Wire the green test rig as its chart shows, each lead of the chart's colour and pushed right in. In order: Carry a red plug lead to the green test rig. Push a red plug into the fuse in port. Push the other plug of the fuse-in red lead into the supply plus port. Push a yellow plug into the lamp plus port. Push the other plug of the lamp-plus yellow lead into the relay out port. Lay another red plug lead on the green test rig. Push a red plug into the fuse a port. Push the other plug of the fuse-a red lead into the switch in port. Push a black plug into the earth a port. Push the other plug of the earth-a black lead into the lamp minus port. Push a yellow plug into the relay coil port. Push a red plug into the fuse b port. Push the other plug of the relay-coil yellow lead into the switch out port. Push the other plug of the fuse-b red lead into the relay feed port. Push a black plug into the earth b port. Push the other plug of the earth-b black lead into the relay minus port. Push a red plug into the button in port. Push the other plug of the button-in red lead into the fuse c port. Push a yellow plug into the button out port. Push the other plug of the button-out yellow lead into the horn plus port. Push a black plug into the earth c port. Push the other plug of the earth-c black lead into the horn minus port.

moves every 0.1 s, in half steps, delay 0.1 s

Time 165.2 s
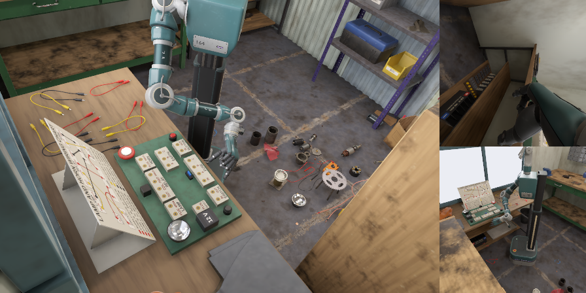C548 R533759459438564455559500419068t515491624i518604625m506544582r490540566l479540559e470701493

Rt500496499m500499494
Rm500500497
R501498502t500507501i500497501e496506508
R501486502503500497500t500512502i500492502e487512513
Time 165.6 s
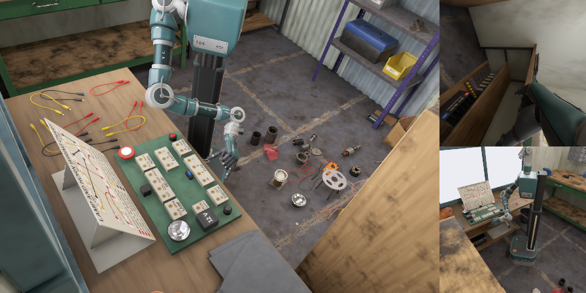C548 R533759459438564455559500419071t515488623i515606624m506543575r490540566l479540559e470701493

R500468500506500492500t500512501i500489502e474510511
R497440499510500486500t500510498i500488499
R494420500514498480500t500510492i500489494
R491410503518496477500t500511485i500490488
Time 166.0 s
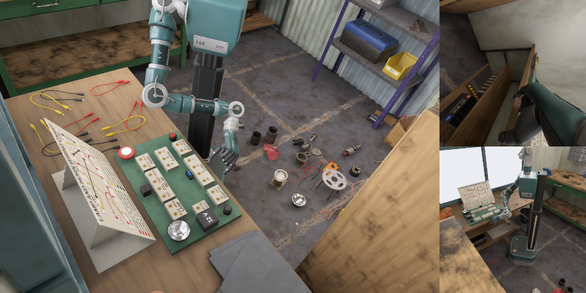C548 R533748459445573460559500419045t516506622i515589624m506544575r490540566l479540559e463702494

R489412504519496475500t500510485i500489484
R487424505521498474500t501510489i501490488e450478490
R481436500521498476500t501512495i501490494
R462448494519496476500t501510498i501490499
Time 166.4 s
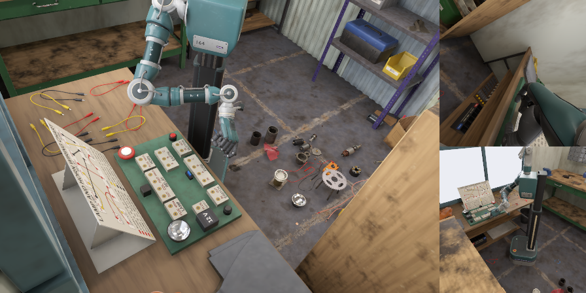C548 R530733460461587470561500421024t516520607i516574608m506544575r490540566l479540559e452697492

R439454487519496476500t500506500i500497500
R415458485519496476500t500500499i500499499m500500499r500500499
R403460482521496476500t500496500i501497500r500500501
R394464481521496476500t501501500i501495500e373446550
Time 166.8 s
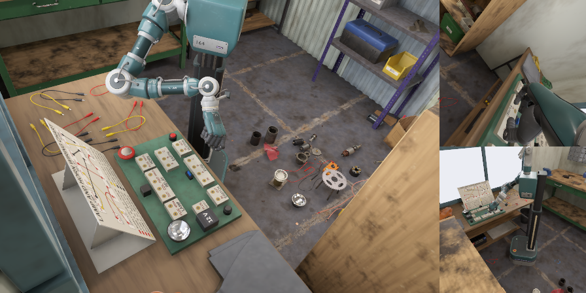C548 R518725457475595480563501423017t517525606i517570607m506544574r490540565l479540559e436693495

R392468482519496476500r500500501
R393476490519496476500t500504500m500500501
R398480499519496476500t500504500
R403486506520496478500t500502499i500497499m500500499r500500499
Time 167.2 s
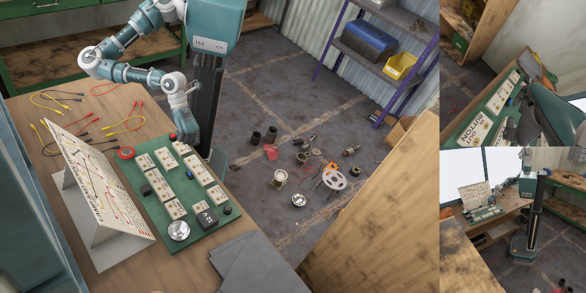C548 R493719455494600495566500425012t517527606i518566608m506543574r490540566l479540559e407680512

R411490511519496481500t500505498i501493497m500500497r500500497l500500498
R418496520518496483500t500499500i500499500m500500501r500500499l500500501
R420502525516494484500t500500501i499502501m500500502r500500501
R418506532514494487500
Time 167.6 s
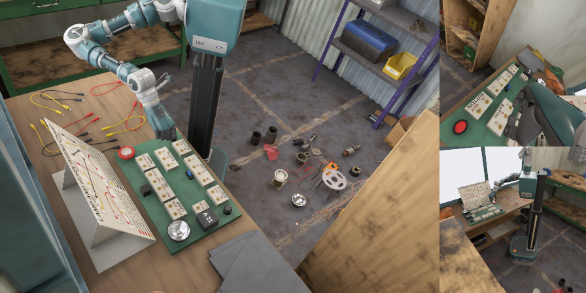C548 R476718459507600507569501428009t517529606i518563607m506543574r490540565l479539559e395670527

R415508537513494489500
R416510544513494489500
R414510544514494487500
R414510544514496487500
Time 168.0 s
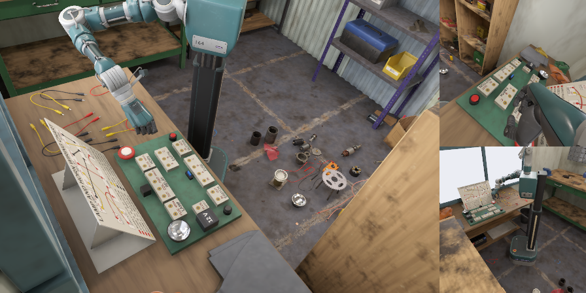C548 R458720467515597517572501431010t517529606i518565607m506543575r490540566l479539560e389662542

R414510544515496489500
R416514545513494489500
R417518549513492489500
R419520549515494489500
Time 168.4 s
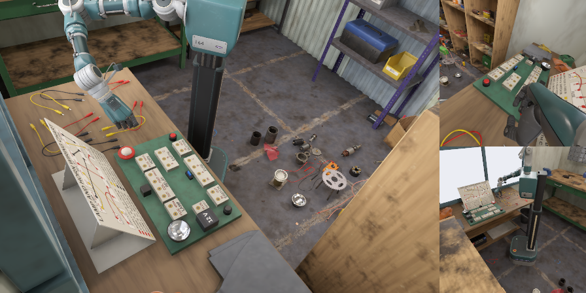C548 R442722476521594525574501433010t517529606i518565607m506543575r490540566l479539560e387656551

R421520548515494489500
R423520547513494487500
R423520547513494487500
R427520546515494489500
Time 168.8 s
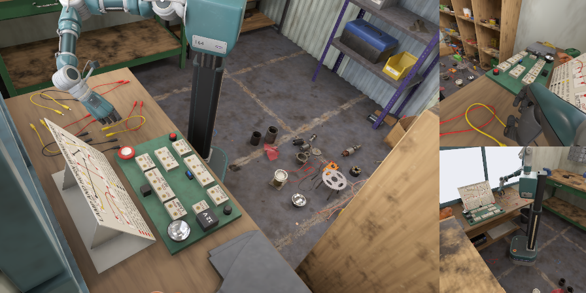C548 R426726486529589535577500436010t517529606i518565607m506543575r490540566l479539560e386653556

R433522544515494489500
R439532544513496489500e501510491
R441542543514498491500
R445548538512498492500
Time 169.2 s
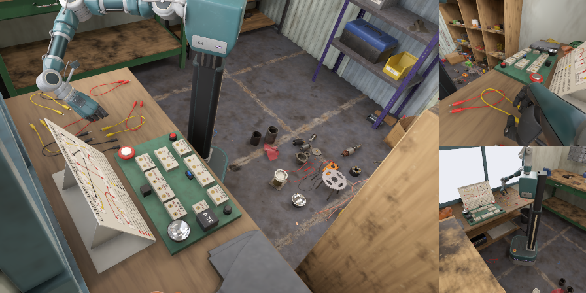C548 R412732495535583544579500438010t517529606i518565607m506543575r490540566l479539560e386654557

R454552533512498492500
R469544526509500495500
R481532517506500498500
R491516510
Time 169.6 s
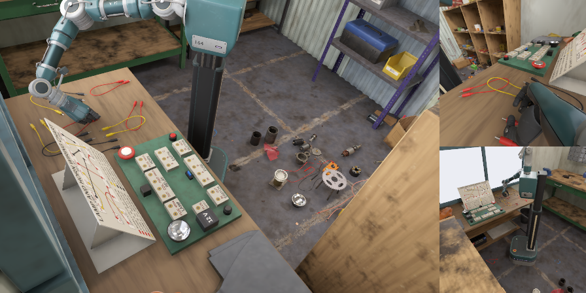C548 R403742501539577550579500438010t517529606i518565607m506543575r490540566l479539560e388661552

hold
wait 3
R503498501
hold
R503496501
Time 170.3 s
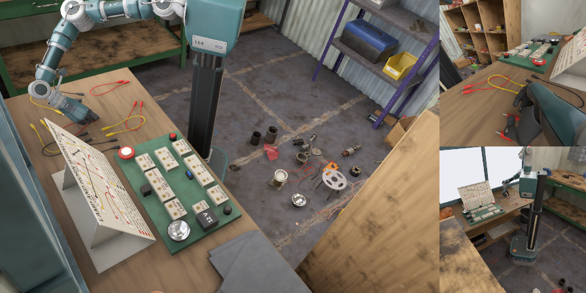C548 R402743502539577550579500439010t517529606i518565607m506543575r490540566l479539560e388661552

hold
hold
R504498501
hold
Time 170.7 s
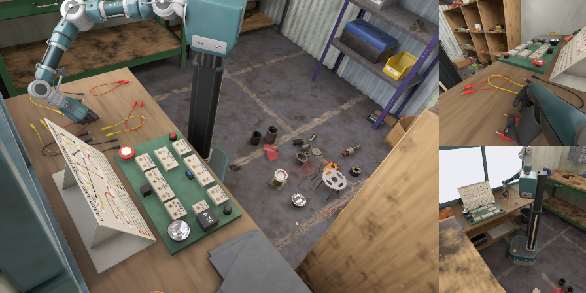C548 R402742502539577550579500439010t517529606i518565607m506543575r490540566l479539560e388661552

hold
R496504508t500502500i500499500m500500499l500500499
R486510515502502499500t501504499i501496499m500500498r500500498l500500498
R479516520t500502500i500499500m500500499r500500499l500499500
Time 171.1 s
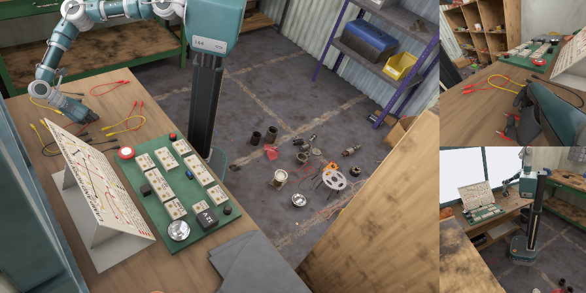C548 R402743502539577550579500439009t517530606i518564607m506543574r490540566l479540559e388661552

R477518520502502499500t500504499i500497499m500500499r500500498l500500499
R477518520500502500500t500499501i500501501m500500501r500500501l500500501
R477516520499504498500i500501501
R484510516
